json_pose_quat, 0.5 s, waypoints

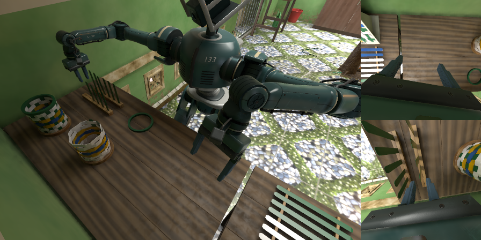R 372 -550 188, 1 0 -100, 100 1 1, 27. L 487 269 319, 38 -10 -92, -25 -97 0, 90. Base. Camera 718 337 732, -56 -39 -74, -59 81 2
{"right": {"position": [0.372, -0.550, 0.188], "rotation": [0.002, 0.705, 0.709, 0.002], "gripper": 0.027}, "left": {"position": [0.487, 0.269, 0.319], "rotation": [0.024, 0.972, -0.122, 0.198], "gripper": 0.090}, "base": [0.000, 0.000, 0.000]}

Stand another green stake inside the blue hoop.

{"right": {"position": [0.372, -0.550, 0.177], "rotation": [0.003, 0.708, 0.707, -0.001], "gripper": 0.021}}
